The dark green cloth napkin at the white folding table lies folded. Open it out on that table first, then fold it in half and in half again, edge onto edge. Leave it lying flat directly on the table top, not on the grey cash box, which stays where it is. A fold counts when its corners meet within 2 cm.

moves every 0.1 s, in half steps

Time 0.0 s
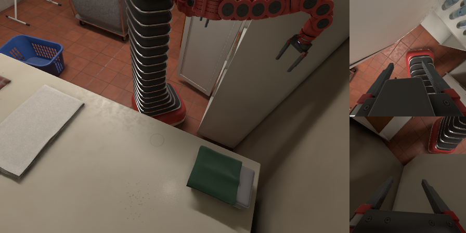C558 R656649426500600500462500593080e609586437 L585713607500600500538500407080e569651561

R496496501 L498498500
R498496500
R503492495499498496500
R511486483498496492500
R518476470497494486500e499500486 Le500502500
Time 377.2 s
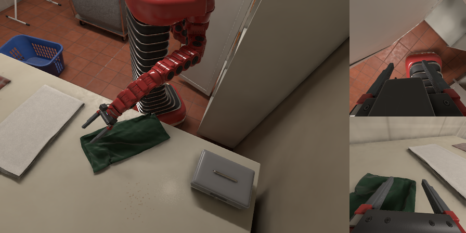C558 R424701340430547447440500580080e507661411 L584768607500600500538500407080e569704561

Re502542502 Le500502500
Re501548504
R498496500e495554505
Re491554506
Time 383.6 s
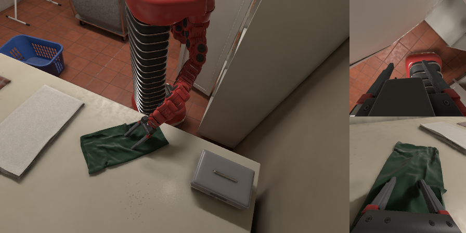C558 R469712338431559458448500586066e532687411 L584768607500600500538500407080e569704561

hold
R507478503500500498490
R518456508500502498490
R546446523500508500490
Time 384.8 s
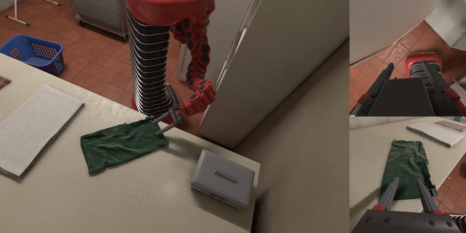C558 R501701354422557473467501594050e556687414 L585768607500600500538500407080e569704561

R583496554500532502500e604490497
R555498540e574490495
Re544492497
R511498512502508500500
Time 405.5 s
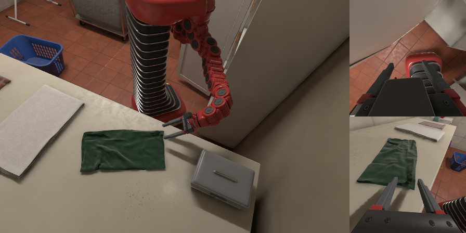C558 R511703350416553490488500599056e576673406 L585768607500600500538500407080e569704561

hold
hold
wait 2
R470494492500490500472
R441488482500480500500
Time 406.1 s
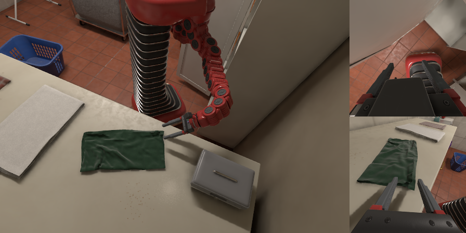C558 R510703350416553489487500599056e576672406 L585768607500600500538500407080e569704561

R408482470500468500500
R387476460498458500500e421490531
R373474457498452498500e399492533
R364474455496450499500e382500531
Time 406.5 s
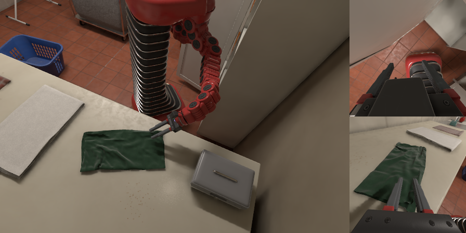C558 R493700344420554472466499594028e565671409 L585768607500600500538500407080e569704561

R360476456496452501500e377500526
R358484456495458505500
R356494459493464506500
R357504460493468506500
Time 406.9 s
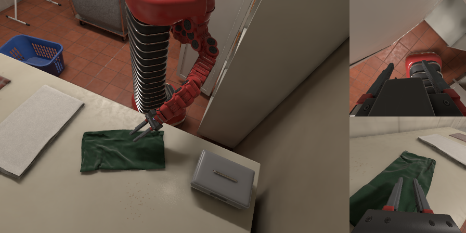C558 R472699338427552456448499585028e547670411 L584768607500600500538500407080e569704561

R357510460493468506500
R357514462493470506500
R359512460493470506500
R361508462493470506500
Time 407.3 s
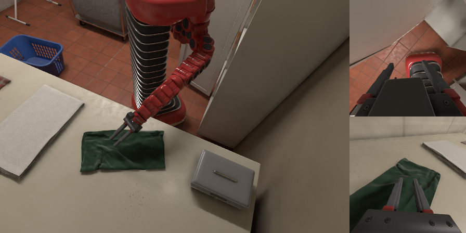C558 R453702332432550446438499578028e530665409 L585768607500600500538500407080e569704561

R374506463493470506500
R387504468493472506500
R403506475493476506500
R423524483495482503500
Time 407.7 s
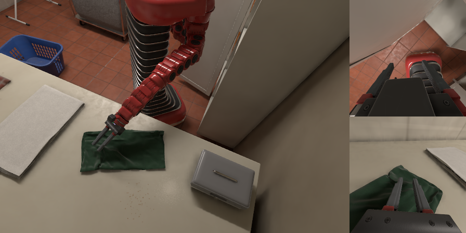C558 R434704326439546436427499569028e508660408 L584768607500600500538500407080e569704561

R447540493
R469536498
hold
hold
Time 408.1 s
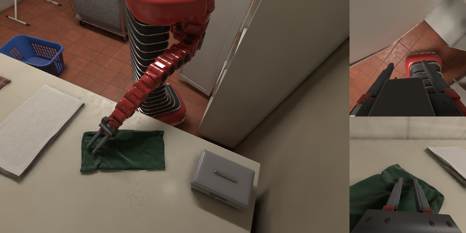C558 R429709325441546434425499566028e499663409 L584768607500600500538500407080e569704561

hold
hold
hold
hold
hold
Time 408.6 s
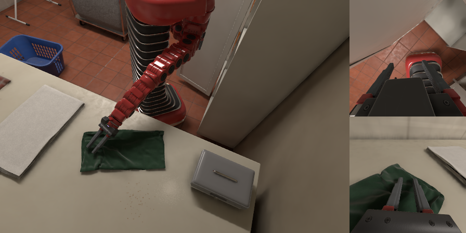C558 R429710326441546433425500566028e498663409 L584768607500600500538500407080e569704561

R502498502
hold
R504498501
hold
hold
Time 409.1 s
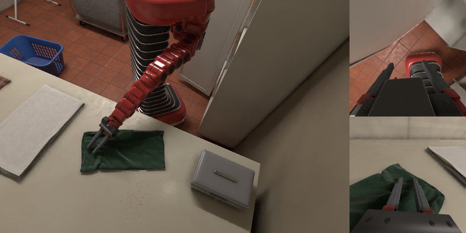C558 R429710326441546433425500566028e498662409 L584768607500600500538500407080e569704561

hold
hold
R498500500
R498504500
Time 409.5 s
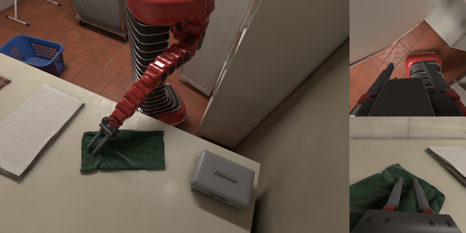C558 R429710325441546433425500566028e498662409 L584768607500600500538500407080e569704561

R498506500
R498508502
R498508502
R498508502
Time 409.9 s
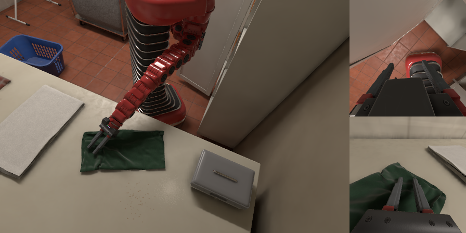C558 R429711325441545433425500566028e498664409 L584768607500600500538500407080e569704561

R500508502
R500508502
R500508502
R500508502
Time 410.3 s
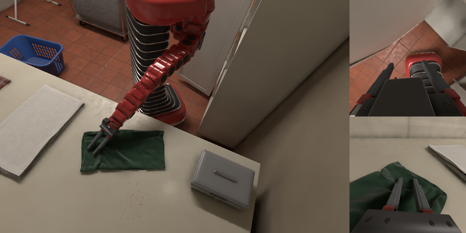C558 R429712325441545433425500566028e498665409 L584768607500600500538500407080e569704561

R498498502
hold
hold
hold
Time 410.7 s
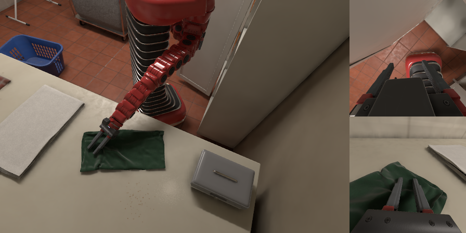C558 R429712325441545433425500566028e498665409 L584768607500600500538500407080e569704561

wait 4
R500500502
hold
R500502500
hold
hold
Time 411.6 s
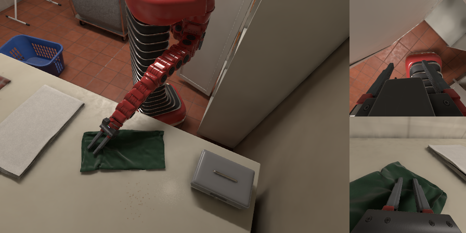C558 R429712325441545433425500566028e498665409 L584768607500600500538500407080e569704561

hold
R501504524500512498500
R504506548500526498500e562524501
R507506572502536498500e587548506
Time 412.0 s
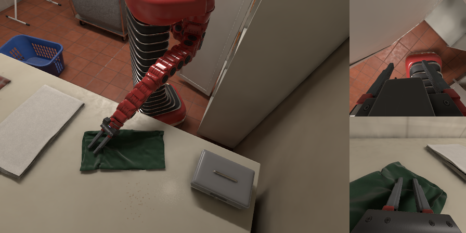C558 R430712326440545434426500567028e501666409 L584768607500600500538500408080e569704561

R507506584502544500500e592566511
R510506588502546500500e587584516
R514504587502548500500e576588521
R520504586502548500500e561590520
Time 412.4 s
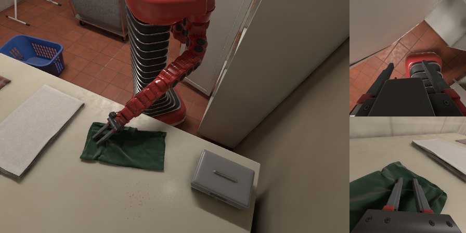C558 R431712339427545449443501582028e514675411 L585768607500600500538500407080e569704561

R527504582502548500500
R535504579502546500500
R538504574502546500500
R541504571502544500500
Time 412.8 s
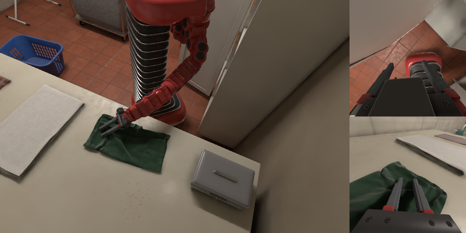C558 R436712351417545467463500593028e521686414 L584768607500600500538500407080e569704561

R538502566500542498500
R529502549500532498500
R517502531
hold
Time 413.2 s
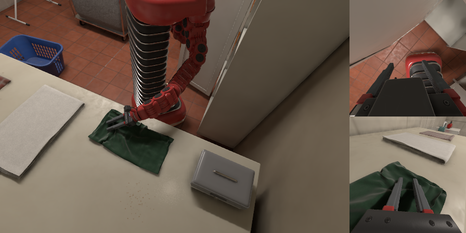C558 R441712359413545481479501598028e526689414 L585768607500600500538500407080e569704561

hold
hold
hold
R489504494502492498500
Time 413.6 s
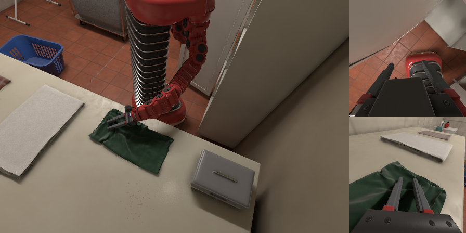C558 R442712360412545483481500598028e526689413 L585768607500600500538500407080e569704561

R479504488502486498500
R472504481502480498500
R470504482500480498500e469502519
R478504484500484498500
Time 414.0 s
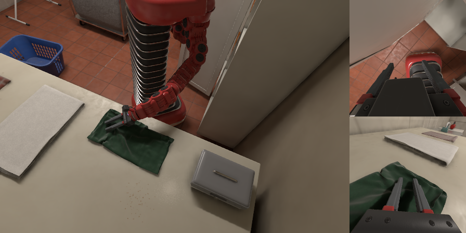C558 R439712358414545477474500596028e523689415 L585768607500600500538500407080e569704561

hold
hold
hold
R496504499
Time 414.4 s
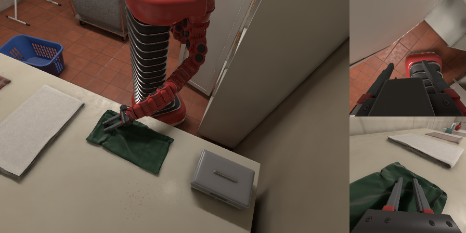C558 R437712357415545473470500595028e521690416 L585768607500600500538500407080e569704561

hold
hold
hold
R503482505500500498528
R507460515500498498500
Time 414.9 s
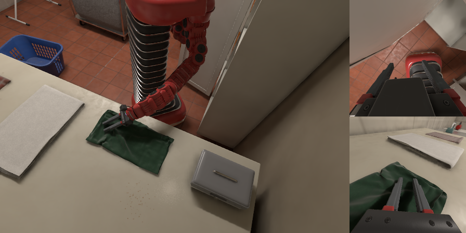C558 R437711357415545473470500595028e521689416 L584768607500600500538500407080e569704561

R519444533501492494500e474490550
R533440548502484491500e446494585
R545450560504478489500e418498605
R550464563506476489500e411492611
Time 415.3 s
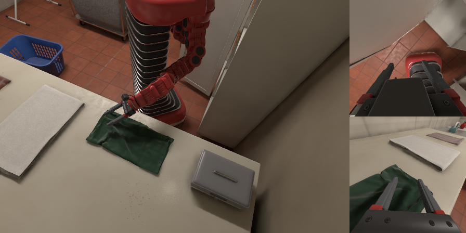C558 R441702364419548467463502593056e515689427 L584768607500600500538500407080e569704561

R550478563508476488500e412492604
R546490572510478490500e420494596 Le500500502
R538498584e429508590 Le500500500
R529502592505488495500e442520586 Le500500500
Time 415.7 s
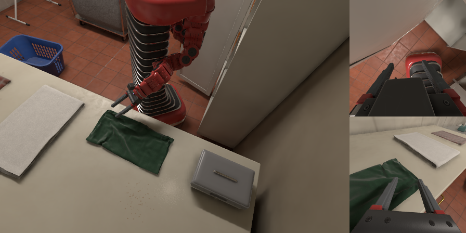C558 R449700375425552460454500589056e502688443 L584768607500600500538500408080e569704561

R521502592e455520579
R514498577502494498500e466514564
R507498552
R502498528
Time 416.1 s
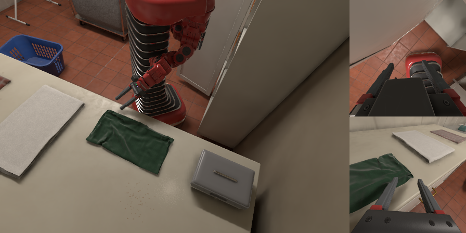C558 R452700385426553458451500587056e496691454 L584768607500600500538500407080e569704561

hold
hold
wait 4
R498498500
R498500498
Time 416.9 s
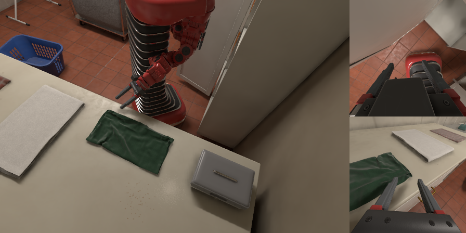C558 R451701387426554459451500587056e495691455 L584768607500600500538500407080e569704561

hold
hold
hold
R526492488498490500500
R555484472496480503500e507494503
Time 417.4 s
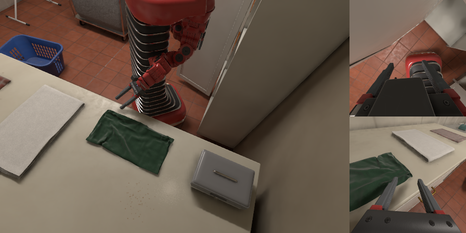C558 R452701386427554458450500587056e496691454 L584768607500600500538500407080e569704561

R591478454496468503500e511488502
R612474442497460505500
R627476435496454503500e515484493
R634480429496450503500e514482491
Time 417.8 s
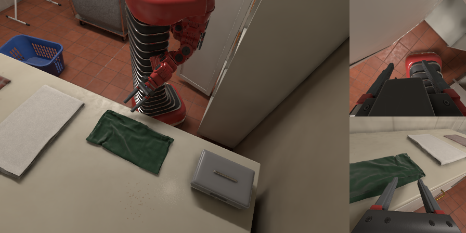C558 R467697378434551444435500576056e498690454 L584768607500600500538500407080e569704561

R630486430495448503500e513492493
R623496431495448503500e511502496
R614504431494446501500
R608510432494446501500
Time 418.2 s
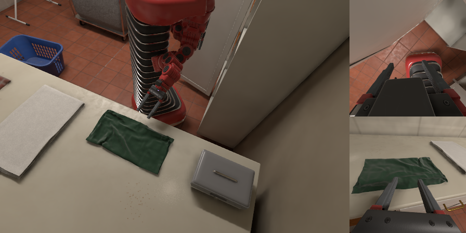C558 R486696368450549428418500557056e500689453 L584768607500600500538500407080e569704561

R605512433494444501500
R603514437494446501500
R600516442494446501500
R595516447494446501500
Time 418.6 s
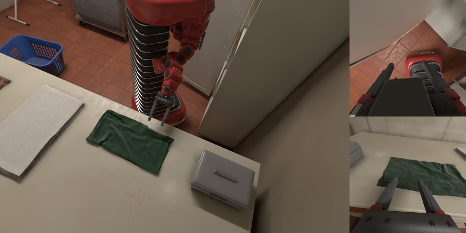C558 R502698357471546416405500532056e501692452 L584768607500600500538500407080e569704561

R585520458494446501500
R571520467494448499500
R551512479494460499500
hold
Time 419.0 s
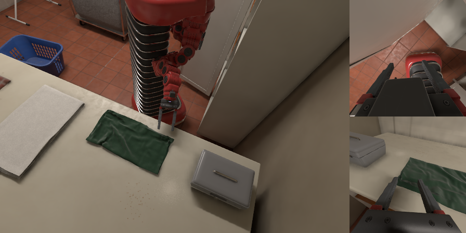C558 R513701352492545411400500509056e500695452 L584768607500600500538500407080e569704561

hold
hold
hold
hold
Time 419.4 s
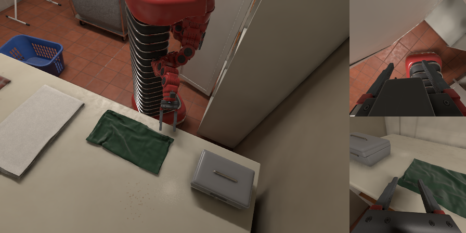C558 R515702351498543410400500502056e500696453 L584768607500600500538500407080e569704561

R498498502500500500460
R498498502500500500460
R498498500500500500460
R498498500500500500460
R498498500500500500466
